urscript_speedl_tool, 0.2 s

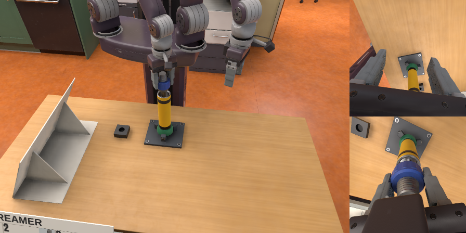R -41 591 760, 0 100 0, 90 0 44, 53. L 205 517 702, 0 100 0, -50 0 -86, 74. Base. Camera 893, 0 71 70, 100 -1 0

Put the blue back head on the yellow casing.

speedl(in_tool([-0.001, 0.002, 0.001, 0.00, 0.00, 0.00]), a=5) # right
rq_move(138) # right
speedl(in_tool([0.000, 0.000, 0.000, 0.00, 0.00, 0.00]), a=5) # left
rq_move(55) # left
set_base([0.000, 0.000, 0.00])
